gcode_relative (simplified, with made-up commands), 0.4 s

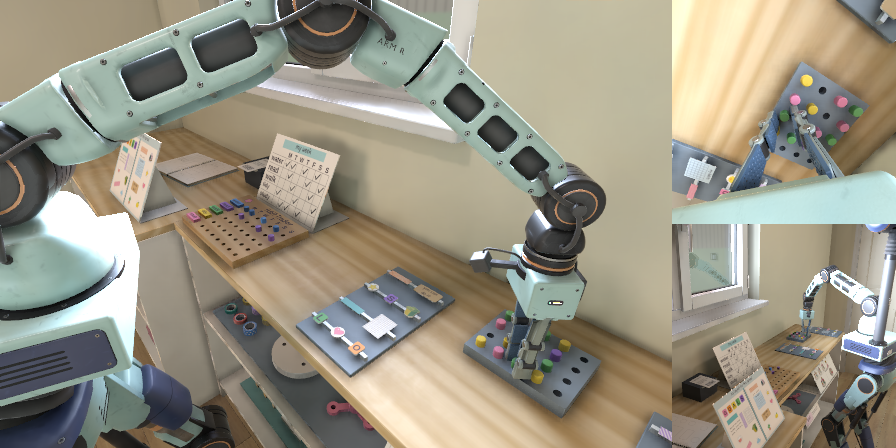R 625 -190 802, 1 0 -100, 47 88 1, 24. Base. Camera 204 -481 1281, 33 82 -48, 92 -38 -2

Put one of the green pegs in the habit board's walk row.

G91 G1 X0.0 Y-0.3 Z-1.0 A0.0 B0.0 C0.0 S8.6
